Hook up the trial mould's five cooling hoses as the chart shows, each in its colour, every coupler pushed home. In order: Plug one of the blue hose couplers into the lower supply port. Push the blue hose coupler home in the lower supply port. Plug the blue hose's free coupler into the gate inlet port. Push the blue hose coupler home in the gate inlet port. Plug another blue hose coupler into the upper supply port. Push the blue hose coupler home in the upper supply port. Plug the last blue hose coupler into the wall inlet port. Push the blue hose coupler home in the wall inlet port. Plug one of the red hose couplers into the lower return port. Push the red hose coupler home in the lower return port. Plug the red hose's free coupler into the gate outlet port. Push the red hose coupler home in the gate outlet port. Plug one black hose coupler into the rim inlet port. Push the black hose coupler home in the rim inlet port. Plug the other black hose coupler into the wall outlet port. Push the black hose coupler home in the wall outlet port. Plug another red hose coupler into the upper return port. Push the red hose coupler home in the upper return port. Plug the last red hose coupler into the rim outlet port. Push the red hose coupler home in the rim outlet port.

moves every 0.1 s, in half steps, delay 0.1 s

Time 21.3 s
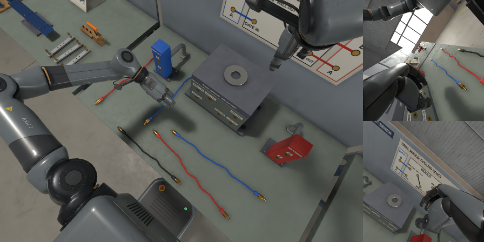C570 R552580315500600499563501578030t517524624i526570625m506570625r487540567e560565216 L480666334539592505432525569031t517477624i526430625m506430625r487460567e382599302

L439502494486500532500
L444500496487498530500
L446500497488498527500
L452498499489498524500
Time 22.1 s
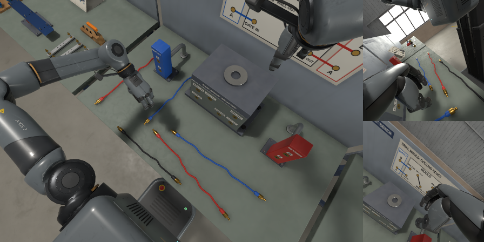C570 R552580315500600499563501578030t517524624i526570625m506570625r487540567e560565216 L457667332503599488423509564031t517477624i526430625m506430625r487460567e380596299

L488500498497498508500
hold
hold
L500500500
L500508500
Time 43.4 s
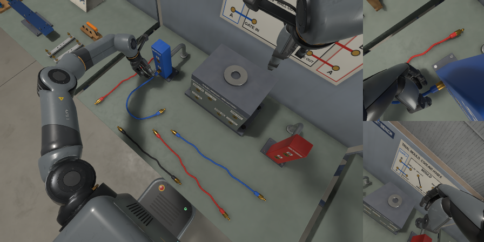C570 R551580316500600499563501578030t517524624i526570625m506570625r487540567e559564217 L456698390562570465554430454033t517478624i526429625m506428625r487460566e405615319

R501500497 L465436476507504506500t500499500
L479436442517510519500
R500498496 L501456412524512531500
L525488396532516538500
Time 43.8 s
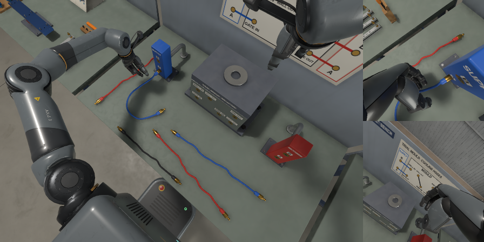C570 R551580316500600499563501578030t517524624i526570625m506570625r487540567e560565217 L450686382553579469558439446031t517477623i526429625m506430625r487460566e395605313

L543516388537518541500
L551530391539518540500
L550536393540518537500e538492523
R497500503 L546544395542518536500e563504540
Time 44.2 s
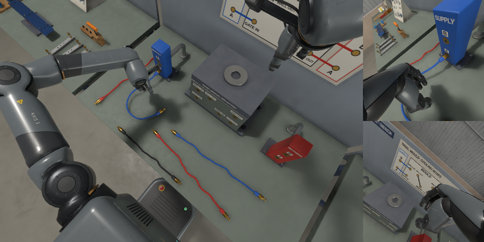C570 R551580315500600499563501578030t517524624i526570625m506570625r487540567e560565216 L458690359525596489563475427031t517477623i526430625m506430625r487460566e390598309

R498500501 L542550406538516532500
L535558424527510521500
L526558445516506511500
L515544465
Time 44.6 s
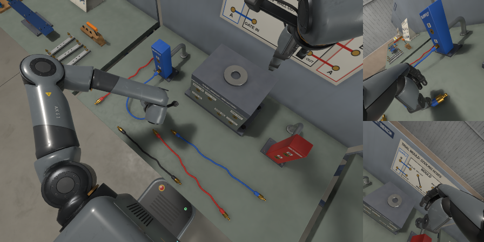C570 R551580315500600499563501578030t517524624i526570625m506570625r487540567e559565217 L466702341506599511558505419031t517477623i526430625m506430625r487460566e406602318

L505526482501500502500
L500512491
hold
hold
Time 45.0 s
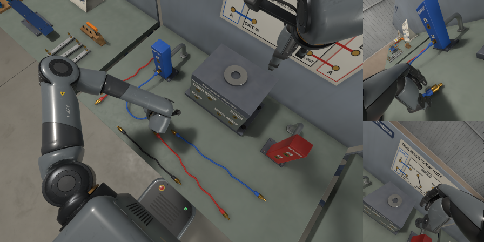C570 R551580315500600499563501578030t517524624i526570625m506570625r487540567e560565217 L467707337505599513557507418031t517477623i526430625m506430625r487460566e412606321

hold
hold
Lt500499500i500501500m500502500
L502502504500498500500t500498500m500501500
L503504507500496500500t501487497i500506499m500506498r500500499
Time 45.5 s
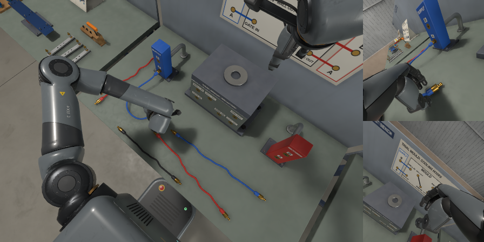C570 R551580316500600499563501578030t517524624i526570625m506570625r487540567e560565217 L467707337505599513557507418031t517477623i526430625m506430625r487460566e412606321

L505506507500496500500t500497500i500503500m500503500r500500501
L505508507500496500500t501492498i500504499m500505498r500500499
L503508507500496500500t499505502i500499501m500499501r500500501
L503508507498494501500t500497500i500502500m500502500r500500499
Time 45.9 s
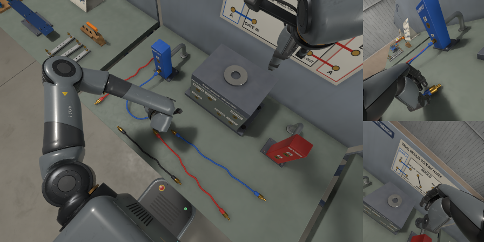C570 R551580315500600499563501578030t517524624i526570625m506570625r487540567e560565217 L468708339505599513560507420020t517470623i525434624m506435624r487460566e414607321

L503506507t501486496i499508498m500507498r500500498
L503506507500496500500t500501500i500501500m500499500r500500501
L504506509500494500500i500498501m500497501r500500501
L504508505
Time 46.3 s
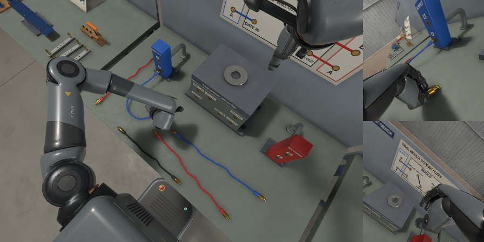C570 R551580315500600499563501578030t517524624i526570625m506570625r487540567e560565217 L469710341504599512563507422007t518462621i525439623m506439623r487460565e416609322

L503510501
L500510500
L498510501
L500510500
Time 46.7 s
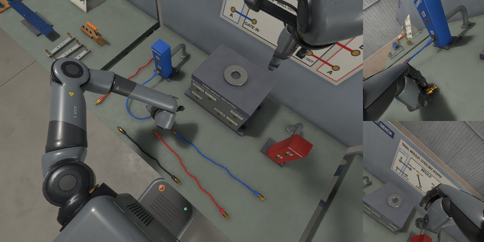C570 R551580315500600499563501578030t517524624i526570625m506570625r487540567e560565217 L469712341504599512564507423021t517472623i525434625m506434625r487460567e417610322

L500510500
L500500500
Lt500502501
hold
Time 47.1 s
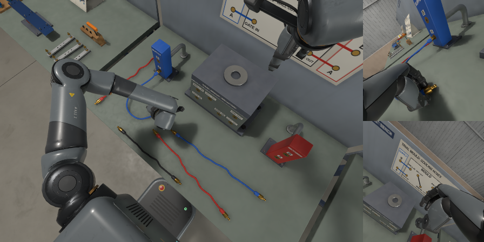C570 R551580315500600500563500578030t517524624i526570625m506570625r487540567e560565217 L469713341504599512564507423021t517471623i525434625m506434625r487460567e417610322

hold
hold
hold
Lt500499500i500502500m500501500
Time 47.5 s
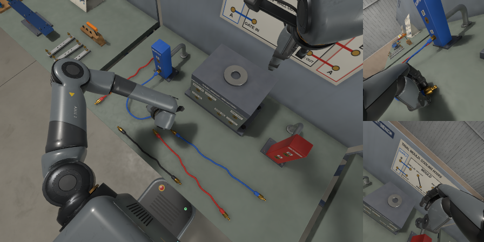C570 R551580315500600499563501578030t517524624i526570625m506570625r487540567e560565217 L469713341504599512564507423022t517472624i525434625m506434625r487460567e417610322

Lt500495500i499506500m500505500
hold
Lt500495500i499506500m500505500
Lt500498499i500502499m500501499
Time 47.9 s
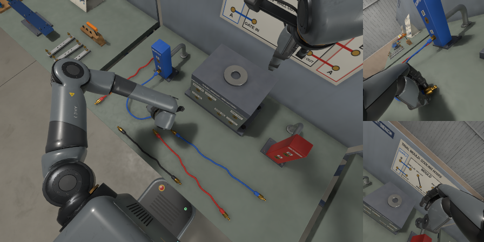C570 R551580315500600500563501578030t517524624i526570625m506570625r487540567e560565217 L469713341504599512564507423016t517470624i525438625m506437625r487460567e417610322

Lt502483495i499509497m500507497r500500498
Lt504470487i499515493m500513493r500500497
Lt505462482i498519492m500517492
Lt505464483r500500497
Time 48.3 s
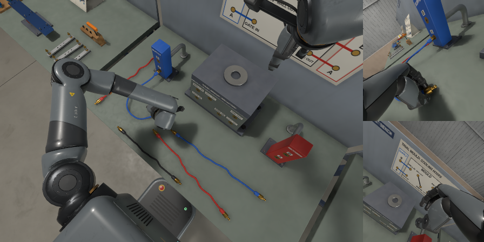C570 R551580315500600499563501578030t517524624i526570625m506570625r487540567e560565217 L469713341504599512564507423012t517468623i525439625m506439624r487460564e417610322

Li498520492m500517492r500500497
hold
L500494500r500500497
L500484500
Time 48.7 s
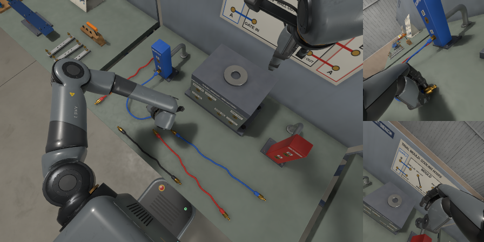C570 R551580315500600499563501578030t517524624i526570625m506570625r487540567e560565217 L469713341504599512564507423012t516467623i525439625m506439624r487460561e417610322

L504466498498500496500
L507448497496498495500r500499498
L517446495485496487500
L529456492473492477500
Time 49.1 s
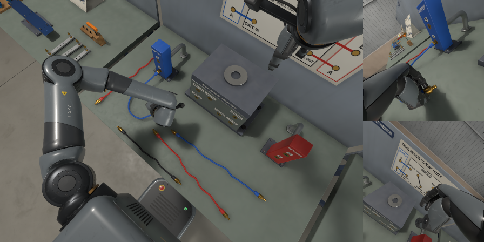C570 R551580316500600499563501578030t517524624i526570625m506570625r487540567e560565217 L471704341507599509565503424012t516467623i525439625m506439624r487459559e414607321

L537470490467490469500r500499498
L544480490465490465500
L549488487464490463500
L551494487464490461500
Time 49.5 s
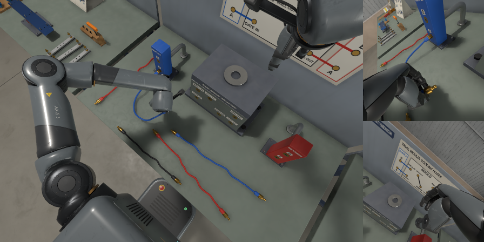C570 R551580315500600499563501578030t517524624i526570625m506570625r487540567e560565217 L480698338530595487566469432012t516467623i525439625m506439624r487458557e406603318

L549500487464490463500
L549504487466490462500
L550512496473490468500
L548520505481492476500
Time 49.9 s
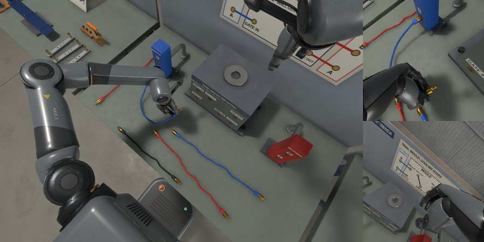C570 R551580315500600500563501578030t517524624i526570625m506570625r487540567e560565217 L493698335557575467557435450012t516467623i525439625m506439624r487458556e403607318

L539522509489496485500
L524520509
L509514507
hold
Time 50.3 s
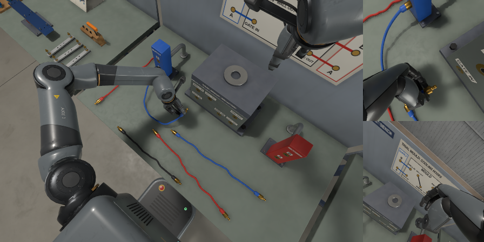C570 R551580316500600499563501578030t517524624i526570625m506570625r487540567e560565217 L499701337562570465554429454012t516467623i525439625m506439624r487458556e406611319

hold
hold
L500500500
hold
hold
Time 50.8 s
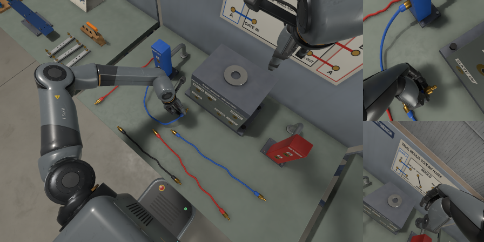C570 R551580315500600499563501578030t517524624i526570625m506570625r487540567e560565217 L499702337562570465554429454012t516467623i525439625m506439624r487458556e407612320

hold
L509492516495496504500e518494505
L518488531492492508500
L527490536493494505500
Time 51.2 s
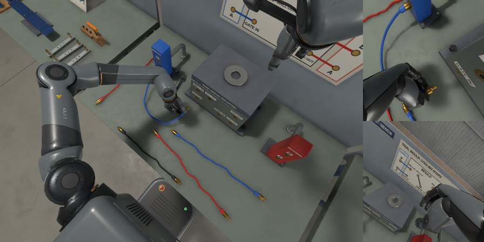C570 R551580315500600500563500578030t517524624i526570625m506570625r487540567e559565217 L500701339562570465556429457012t516467623i525439625m506439624r487458556e408611320

L529498536
L523500527
L516500517
L508498509
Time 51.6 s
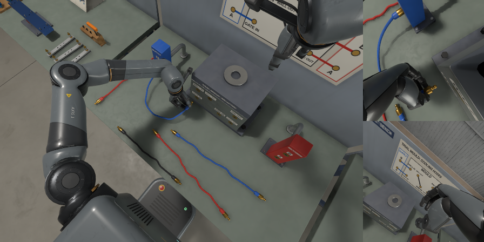C570 R551580316500600499563501578030t517524624i526570625m506570625r487540567e559565217 L506700346561570464558429459012t516467623i525439625m506439624r487458556e416614322

hold
hold
hold
L503500501
L503500503
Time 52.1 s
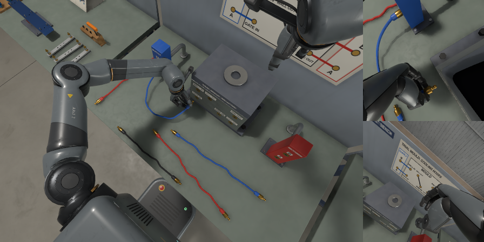C570 R551580315500600499563501578030t517524624i526570625m506570625r487540567e559565217 L506700347561570464558429459012t516467623i525439625m506439624r487458556e416614322

L507500506
L508500508
L508500508
L506498508t507465483i498521491m500518491r500499500
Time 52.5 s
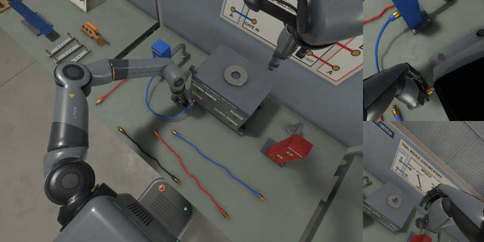C570 R551580315500600499563501578030t517524624i526570625m506570625r487540567e559565217 L508700348561570464558429459012t516467623i525439625m506439624r487458556e418614322

L506498508
L506500508
L508500508
L508500508
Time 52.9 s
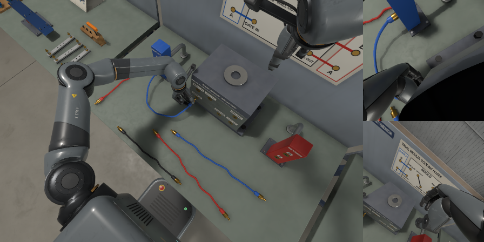C570 R551580315500600499563501578030t517524624i526570625m506570625r487540567e559565217 L509700350561570464558429459012t517467623i525439625m506439624r486457556e419615323

L506500508
L506500508
L507500510
L507500510
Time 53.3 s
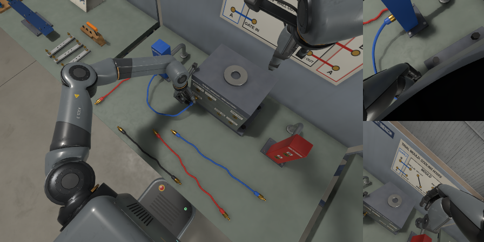C570 R551580315500600500563501578030t517524624i526570625m506570625r487540567e559565217 L511700351561570464558429459012t517467623i525440625m506439624r486457556e421616323

L509500511
L510500513
L513500516t505464483i498520492
L513500514
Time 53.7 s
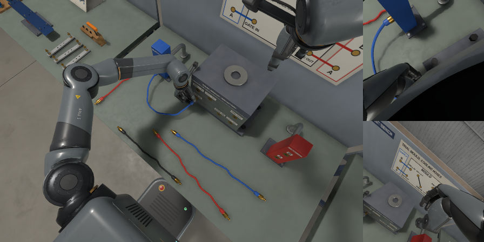C570 R551580315500600500563500578030t517524624i526570625m506570625r487540567e559565217 L512700353561570464557429459012t516468623i525440625m506439624r486457556e423617323

L501502502500500500500
L501498497
L502500499
hold
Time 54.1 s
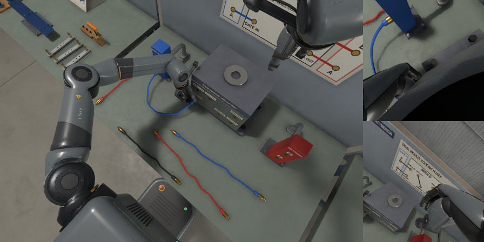C570 R551580315500600500563500578030t517524624i526570625m506570625r487540567e559565217 L512700353562570464557429459012t515467623i525440625m506439624r486457556e422617323

hold
hold
Lt507466484i498519492m500517492
L504498498501500502500t503483495i499509497m500508497
Lt500501500i500499500m500501500
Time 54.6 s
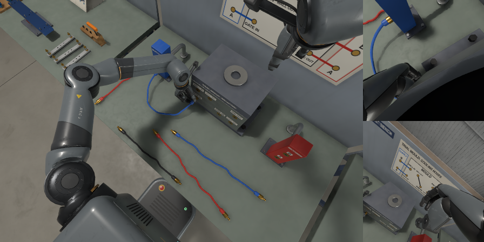C570 R551580315500600499563501578030t517524624i526570625m506570625r487540567e559565217 L512700353562570464557429459012t515467623i525440625m506439625r486457556e423617323

Lm500499500
Lt500501500i500498500m500498500
Lt500501500i500498500
Lt500503500i500497500m500497500
L502500499t500503499m500497499
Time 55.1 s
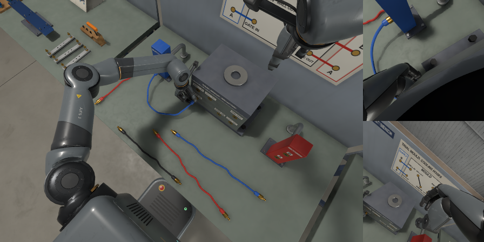C570 R551580316500600499563501578030t517524624i526570625m506570625r487540567e559565217 L512700353562570464557429460017t514470623i525437625m506436625r486457556e422617323

hold
L498500494t501500500m500501500r500502504
L494500487t502499501r500503506
L484502474504502500500r500502508
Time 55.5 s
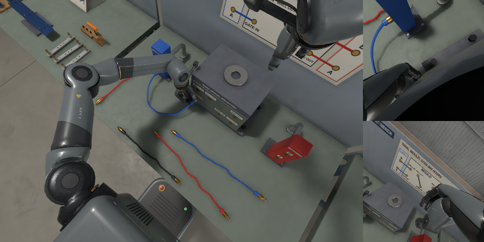C570 R551580316500600499563501578030t517524624i526570625m506570625r487540567e559565217 L512700353562570464557429460022t515473623i525435625m506434625r487458558e422617323

L472502460507508497500
L473500464507508495500r500500504
R497498499 L486500482
R498500501
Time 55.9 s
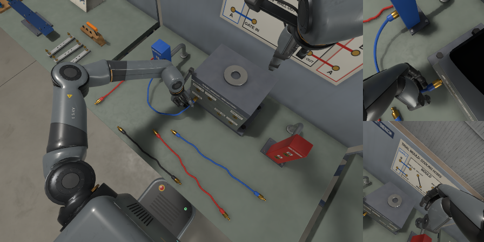C570 R551580315500600500563501578030t517524624i526570625m506570625r487540567e559565217 L507700346563570465553429454020t516472624i525435625m506435625r487460565e415614322

Lr500500501
hold
hold
Lt501498500i500503500m500502500
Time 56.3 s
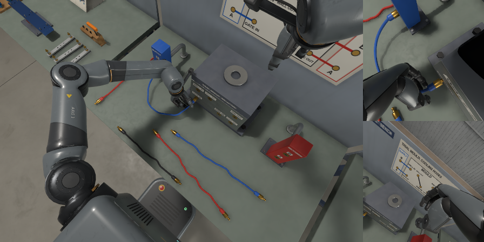C570 R551580316500600499563501578030t517524624i526570625m506570625r487540567e559565217 L507701346562570464554429455020t516472624i525435625m506435625r487460566e415614322

Lt501494500i499507500m500506500
hold
R502500499 Lt500495500i499507499m500506499
Lt500495500i499507499m500507499
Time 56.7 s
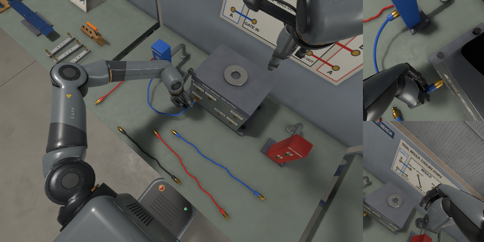C570 R551580316500600499563501578030t517524624i526570625m506570625r487540567e559565217 L507701346562570464554429455010t517467624i525441625m506439625r487460567e415614322

Lt500495500i499506500
Lt500495500i499506500m500506500
Lt500498499i499508499m500506499
Li500503499m500507499
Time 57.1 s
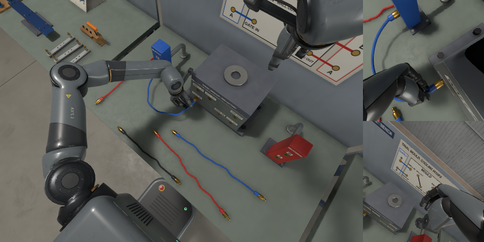C570 R551580316500600499563501578030t517524624i526570625m506570625r487540567e559565217 L507700346562570464554429455006t517466625i524445626m506444626r487460567e415614322

Lm500508499
Lt500494499i500502499m500505499
Lt501483495i499510497m500506496r500500499
Lt503470489i499516494m500511492r500500497
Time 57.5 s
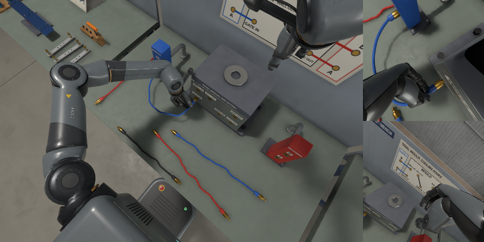C570 R551580316500600499563501578030t517524624i526570625m506570625r487540567e559565217 L507701346562570464554429455005t517468625i524446626m506448626r487460567e415614322

Lt505459480i498523490m500518488
L504498498t506458478i498523489r500500497
L508498503t506458478m500518488r500500497
L512496512r500500497
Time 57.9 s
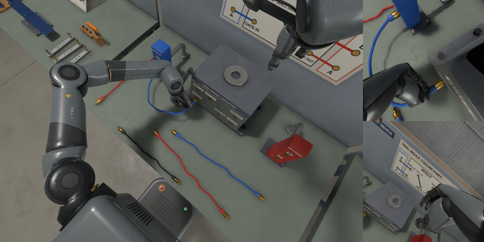C570 R551580316500600499563501578030t517524624i526570625m506570625r487540567e559565217 L507701346562570464554429455002t517467625i524447626m506448625r487460563e415614322

L516494517i498524489r500500497
L520494522502500499500m500518489r500500497
L522494525t506458479
L525494528t506457478m500518488r500499498
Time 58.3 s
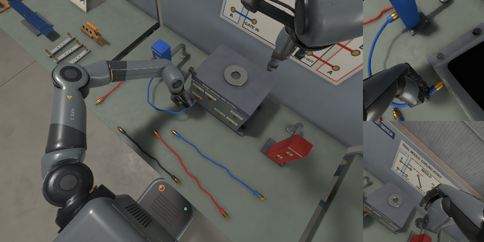C570 R550579315500600500563500578030t517524624i526570625m506570625r487540567e559565217 L507700347561570463554429455002t517467625i524448625m506449625r487460559e417615322

L525494528m500518488r500499498
L525492526m500518488
L525492526r500499499
R510506509
Lr500498499
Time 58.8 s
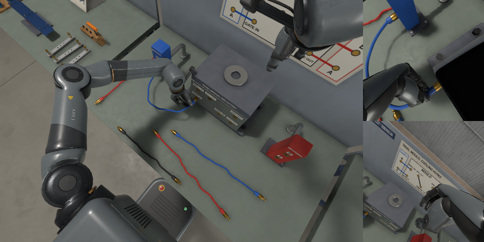C570 R550579314500600500563500578030t517524624i526570625m506570625r487540567e559565217 L507700348560571463554429455002t516467625i524448625m506450625r487458557e418616322

hold
L525492526
L523490529
L524488531
R509506511 L524492531
L525500526
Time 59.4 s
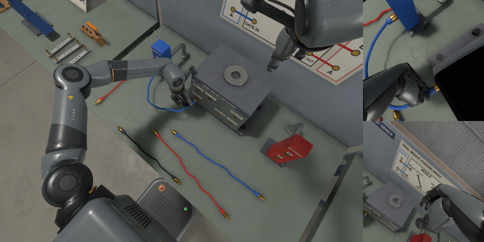C570 R550579314500600500563500578030t517524624i526570625m506570625r487540567e559565217 L507700348560571463554429454002t516467624i524448625m506450625r486457556e418615322

L527500517i498524488
R509504505 L532496512
L532492512
L531488515
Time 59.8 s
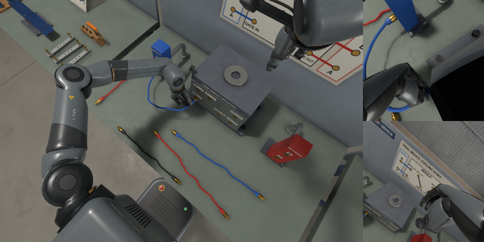C570 R550579314500600500563500578030t517524624i526570625m506570625r487540567e559565217 L508701349561571463554430455001t516466624i524446626m506450624r486457556e418616323

L527490517
L525492517
hold
L526494519
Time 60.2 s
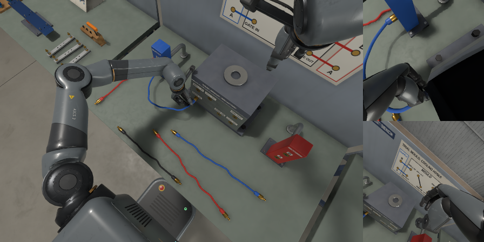C570 R550579315500600500563500578030t517524624i526570625m506570625r487540567e559565217 L508701349560571463555430455001t516465624i524446626m506450624r486457556e418616323

Lm500518489
hold
L525492517
L517494508
L505496496
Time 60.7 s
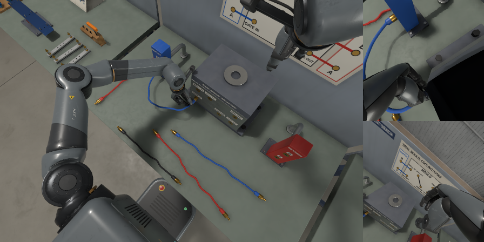C570 R550579315500600500563500578030t517524624i526570625m506570625r487540567e559565217 L508700349561571463555430455001t516465624i524446626m506450625r486457556e418615322

L500496491
L500498491
R499500498 L499498492
R497498497
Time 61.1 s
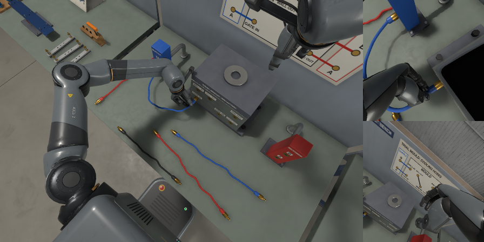C570 R552580316500600499563501578030t517524624i526570625m506570625r487540567e559565217 L508700348562570464554429454001t516465624i524446626m506450625r486457556e416614322

L498498496
hold
Li498523490
L501498497t505467485i498519492m500512492r500501502
